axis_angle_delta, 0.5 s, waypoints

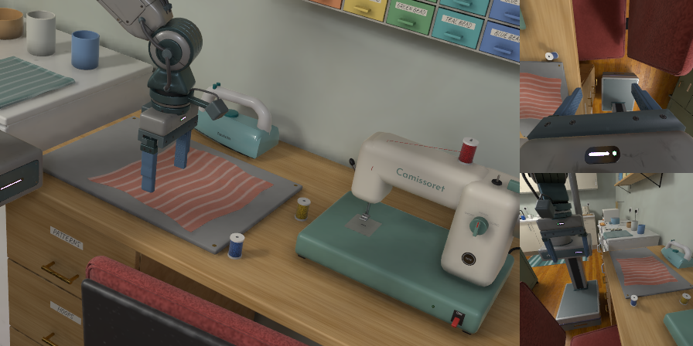R 500 169 279, 0 0 -100, 12 -99 0, 92. Camera 1137 -716 885, -41 78 -47, 84 52 13

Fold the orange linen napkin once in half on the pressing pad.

position: -10.1 6.7 -4.2; rotation: -0.01 -0.01 1.00 16.0; gripper: 7.7
